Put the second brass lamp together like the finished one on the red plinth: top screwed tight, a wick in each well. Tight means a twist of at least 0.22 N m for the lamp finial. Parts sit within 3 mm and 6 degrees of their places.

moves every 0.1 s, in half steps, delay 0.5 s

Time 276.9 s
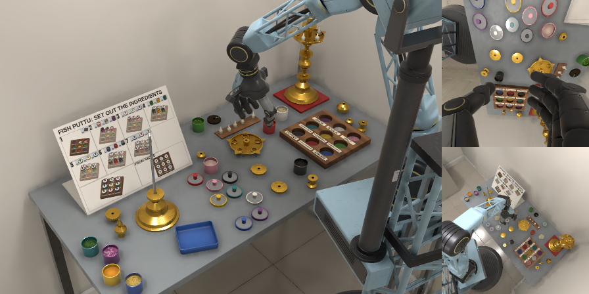C539 R533756609518597515436500577063t500449676i530535678m500535678r470535678e595620542

R593536557497506504500t500502500i500499500m500499500r500499500
R593538559497506504500t500505500
R595538557497506504500t500504500
R595538559497506504500t500506499i500497500m500497500r500497500
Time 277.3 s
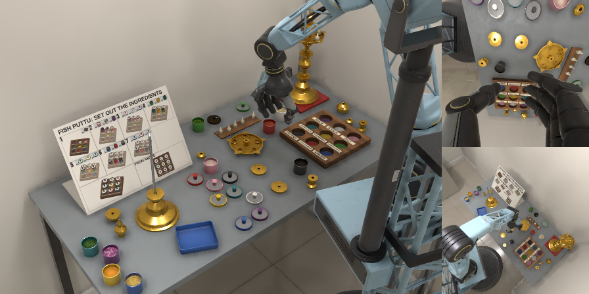C539 R553764620515598512438500579048t500461676i530532678m500532678r470532678e600620547

R593540561497506506500t500500501i500501500m500501500r500501500
R593540559499506506500t500501500i500501500
R593540557499506506500
R593540557497506504500
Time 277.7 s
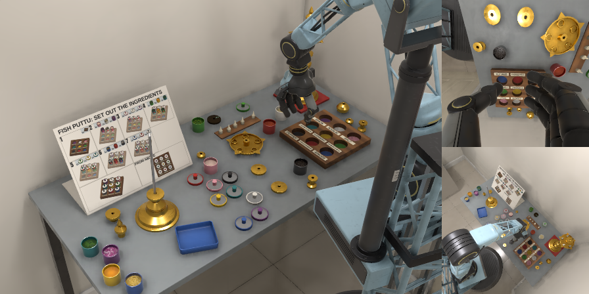C539 R575772633512599508442500582043t500465676i530531678m500531678r470531678e604622555

R593542559497506504500
R591544560497508506500
R591544558499508506500
R591546556497508506500
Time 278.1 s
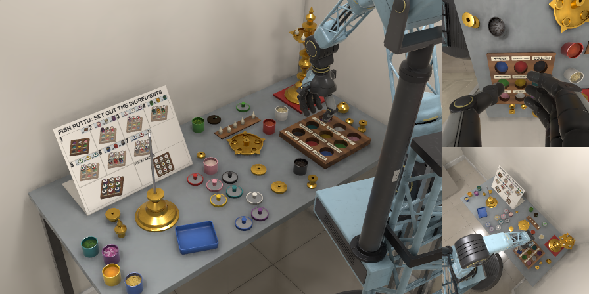C539 R594781645509599506446500584043t500466676i530531678m500531678r470531678e608625566

R591546556497506506500
R591546558499506506500
R585544556499506504500
R576540550499508504500
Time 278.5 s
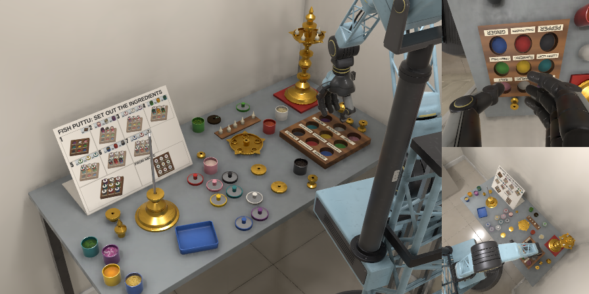C539 R613790657505600503450500587043t500466676i530531678m500532678r470532678e615631580

R560532538499506504500
R545522526
R524512515500502502500
hold
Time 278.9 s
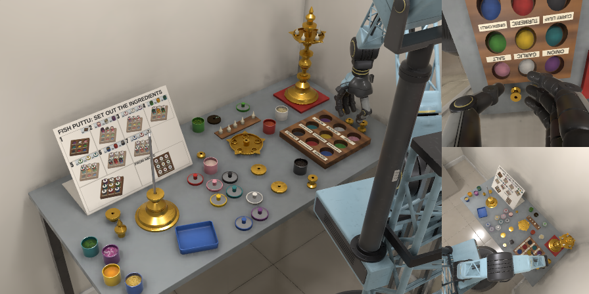C539 R629798667502600501454500589043t500466676i530531678m500532678r470532678e626640594

hold
hold
hold
hold
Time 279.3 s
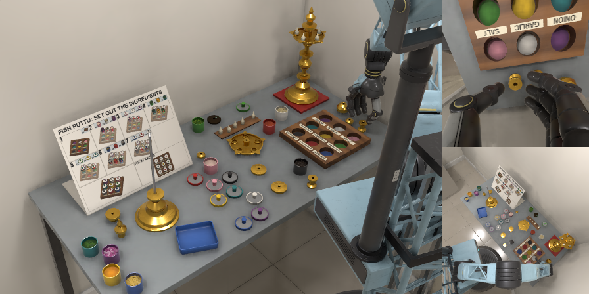C539 R639803673500600499456500590043t500466676i530531678m500532678r470532678e633645600

R500516498
R501534496t500501500i500498500m500499500r500498500
R503538496t500504500i500495500m500495500r500495500
R502528498
